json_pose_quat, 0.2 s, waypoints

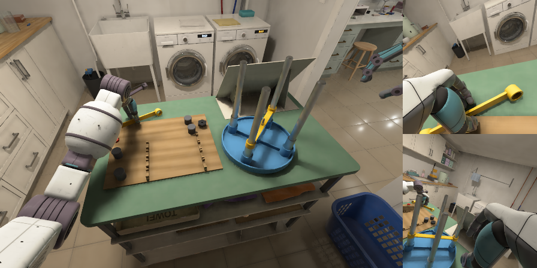R 698 -434 352, 11 38 -92, 75 57 33, 41, tips 21 27 153, 30 88 155, 6 89 154. L 845 398 30, 0 -15 -99, -75 -65 10, 29, tips 21 -34 153, 30 -83 154, 6 -83 154. Base. Head 6 46. Camera 199 8 618, 69 7 -72, 10 -99 0
{"right": {"position": [0.698, -0.434, 0.352], "rotation": [0.031, -0.418, -0.885, -0.200], "gripper": 0.041, "thumb": [0.021, 0.027, 0.153], "index": [0.030, 0.088, 0.155], "middle": [0.006, 0.089, 0.154]}, "left": {"position": [0.845, 0.398, 0.030], "rotation": [0.069, 0.909, -0.411, 0.032], "gripper": 0.029, "thumb": [0.021, -0.034, 0.153], "index": [0.030, -0.083, 0.154], "middle": [0.006, -0.083, 0.154]}, "base": [0.000, 0.000, 0.000], "head": [0.101, 0.799]}

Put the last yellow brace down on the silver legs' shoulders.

{"right": {"thumb": [0.022, 0.027, 0.153], "index": [0.030, 0.088, 0.154], "middle": [0.006, 0.088, 0.154]}, "left": {"position": [0.845, 0.398, 0.031], "gripper": 0.020, "thumb": [0.021, -0.038, 0.153], "index": [0.030, -0.078, 0.154], "middle": [0.006, -0.079, 0.154]}}
